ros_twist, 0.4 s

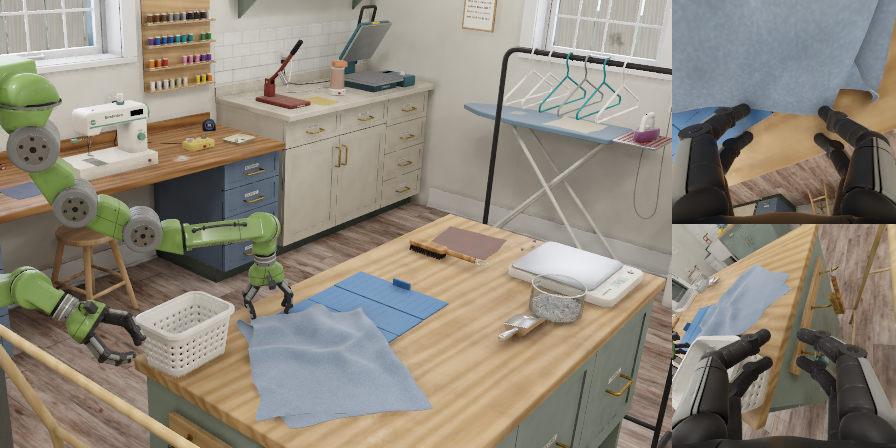R 444 181 1036, 66 53 -53, 28 -83 -48, 28, tips 19 -22 146, 18 22 147, -18 22 147, -18 -22 147. L 375 680 921, -1 13 -99, -58 -81 -9, 75, tips 18 46 147, 18 -45 147, -18 -46 147, -18 46 147. Camera 1706 -711 1924, -58 73 -36, 77 64 5

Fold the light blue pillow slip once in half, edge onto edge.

right_twist: {linear: {x: 0.000, y: 0.000, z: 0.000}, angular: {x: 0.00, y: 0.00, z: 0.00}}
right_gripper: {position: 0.028}
right_thumb: {thumb_x: 0.000, thumb_y: 0.000, thumb_z: 0.000}
right_index: {index_x: 0.000, index_y: 0.000, index_z: 0.000}
right_middle: {middle_x: 0.000, middle_y: 0.000, middle_z: 0.000}
right_ring: {ring_x: 0.000, ring_y: 0.000, ring_z: 0.000}
left_twist: {linear: {x: -0.008, y: -0.007, z: 0.000}, angular: {x: 0.00, y: 0.00, z: 0.00}}
left_gripper: {position: 0.076}
left_thumb: {thumb_x: 0.002, thumb_y: 0.002, thumb_z: -0.003}
left_index: {index_x: 0.000, index_y: 0.000, index_z: 0.000}
left_middle: {middle_x: 0.000, middle_y: 0.000, middle_z: 0.000}
left_ring: {ring_x: 0.000, ring_y: 0.000, ring_z: 0.000}
